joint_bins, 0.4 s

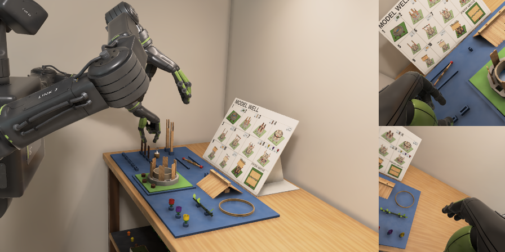R joints 116 15 -72 99 -98 106 -99, 426 9 393, 0 0 -100, 100 0 0, 96, tips 15 -12 123, 21 106 124, 4 106 125, -13 107 122, -28 104 102. L joints 84 96 -89 108 74 -50 25, 425 494 127, 1 -1 -100, -99 -12 -1, 12, tips 15 -28 125, 16 -66 126, 6 -44 74, -10 -40 66, -21 -39 60. Torso joints 409. Base. Camera 330 -1023 601, 16 95 -26, 99 -15 4

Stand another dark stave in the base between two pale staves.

128 128 128 128 128 128 128 255 128 128 128 128 128 128 128 128 128 128 128 128 128 128 128 122 126 130 91 139 133 115 31 128 128 128 128 128 128 128 128 128 128 128 128 128 128 128 128 128 128 128
